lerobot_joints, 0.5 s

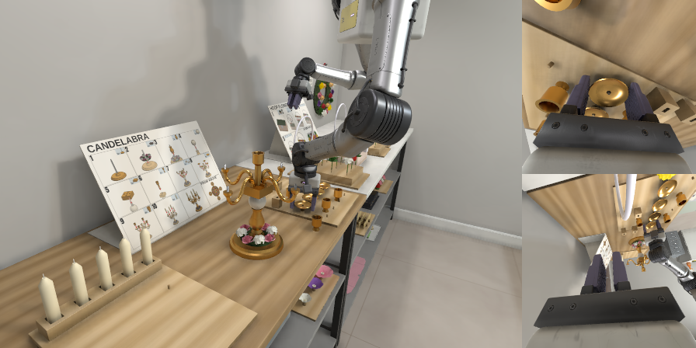R joints -38 23 12 140 52 -79 -49, 222 -255 300, 28 49 -82, -86 50 0, 15. L joints 9 32 -75 95 18 -67 -33, 204 145 32, 0 1 -100, 97 -22 0, 57. Torso joints 633. Base. Camera 333 1071 473, 1 -94 -34, -100 -2 2
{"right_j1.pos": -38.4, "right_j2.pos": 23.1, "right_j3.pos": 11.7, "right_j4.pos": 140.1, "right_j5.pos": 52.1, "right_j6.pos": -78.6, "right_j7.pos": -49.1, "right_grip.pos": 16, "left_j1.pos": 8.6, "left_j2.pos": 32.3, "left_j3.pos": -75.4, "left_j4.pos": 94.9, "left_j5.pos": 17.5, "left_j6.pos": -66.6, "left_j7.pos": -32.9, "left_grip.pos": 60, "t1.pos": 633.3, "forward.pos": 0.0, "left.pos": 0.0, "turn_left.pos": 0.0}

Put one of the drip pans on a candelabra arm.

{"right_j1.pos": -38.4, "right_j2.pos": 23.0, "right_j3.pos": 11.7, "right_j4.pos": 140.1, "right_j5.pos": 52.1, "right_j6.pos": -78.6, "right_j7.pos": -49.1, "right_grip.pos": 16, "left_j1.pos": 8.9, "left_j2.pos": 34.7, "left_j3.pos": -74.9, "left_j4.pos": 101.6, "left_j5.pos": 18.2, "left_j6.pos": -71.1, "left_j7.pos": -32.0, "left_grip.pos": 54, "t1.pos": 633.3, "forward.pos": 0.0, "left.pos": 0.0, "turn_left.pos": 0.0}
